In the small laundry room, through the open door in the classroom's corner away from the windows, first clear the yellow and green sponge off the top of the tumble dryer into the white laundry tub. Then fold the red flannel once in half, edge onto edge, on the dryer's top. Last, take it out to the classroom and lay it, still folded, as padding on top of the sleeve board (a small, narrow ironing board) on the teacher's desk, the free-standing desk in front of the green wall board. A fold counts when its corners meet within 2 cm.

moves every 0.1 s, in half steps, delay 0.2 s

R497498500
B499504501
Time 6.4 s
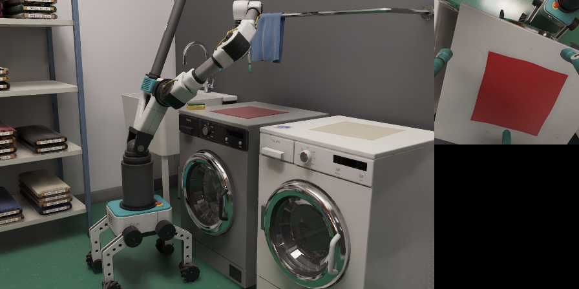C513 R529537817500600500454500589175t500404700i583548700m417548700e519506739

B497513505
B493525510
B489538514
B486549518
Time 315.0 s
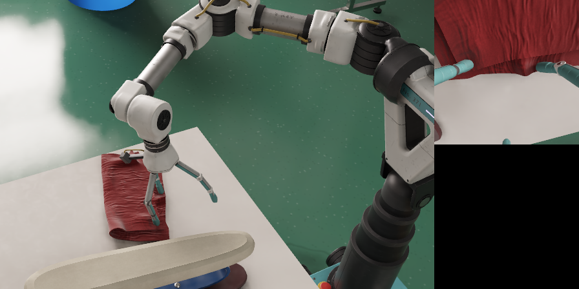C544 R512829537522597498549491587141t500437700i549529700m404555692e533737617

R506506502501500508500
R509508501501500516500
R512510501500500524500
R512512501501500527500
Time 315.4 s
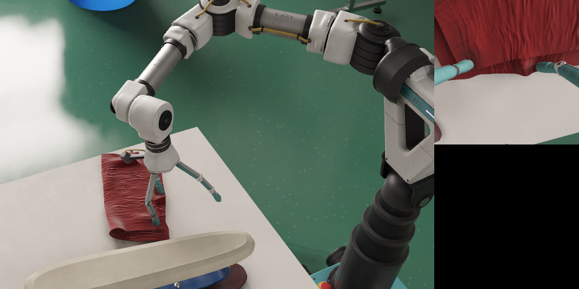C544 R512829537520598498549492587147t500437700i549529700m397560689e533737617

R512510501500500524500i499498500e504488515
R509508501500500517500
hold
hold
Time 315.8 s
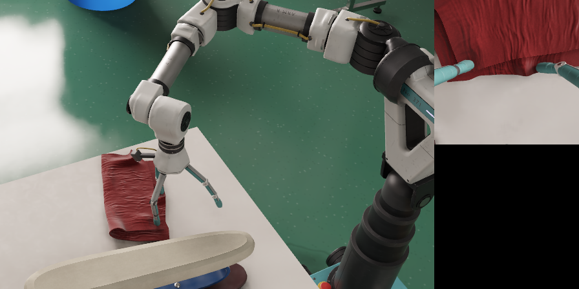C544 R512830536506600497550499587146t500437700i548530700m397560689e534735620

hold
Ri512505500
Ri514506500
R502504501
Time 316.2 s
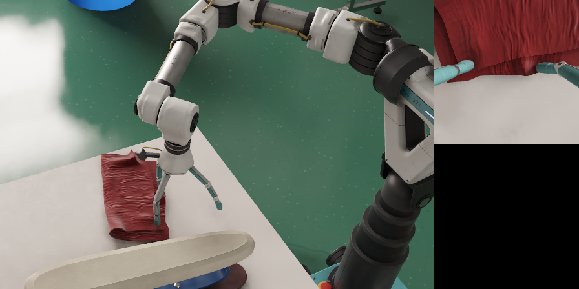C544 R512831536501600497550502587146t500437700i548530699m397560689e534734621

hold
hold
hold
hold
hold
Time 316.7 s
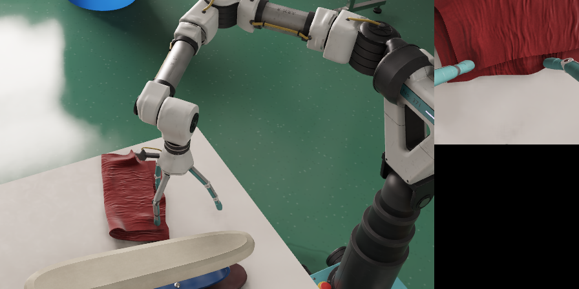C544 R512831536501600497550502587154t500438700i560535699m397560689e534734621

hold
Ri509505500
hold
Ri509505500
Ri508505500
Ri508505500
Ri507504500
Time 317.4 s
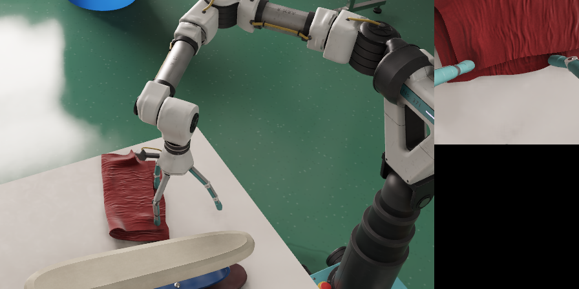C544 R512831536501600497550502587160t500438700i567539700m397560689e534734621

hold
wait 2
R503492502
R503480502
R503470502
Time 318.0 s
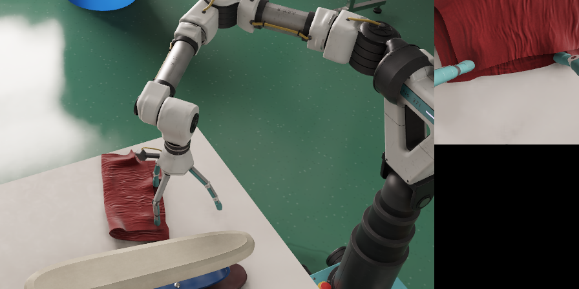C544 R512831536501600498550501587165t500438700i574543700m397560689e534734621

R503466502
R503474500
hold
hold
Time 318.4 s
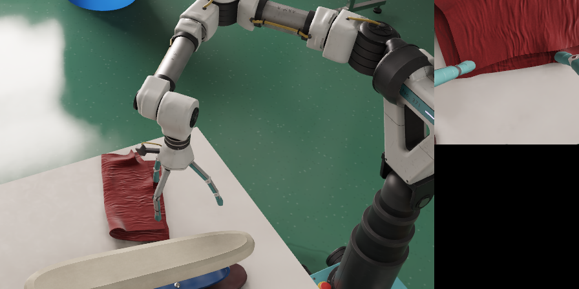C544 R512826537502600498550501587165t500440700i575544700m397560689e534733622

hold
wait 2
Ri511506497m515491508
Ri517510494
Ri516509494m522487511
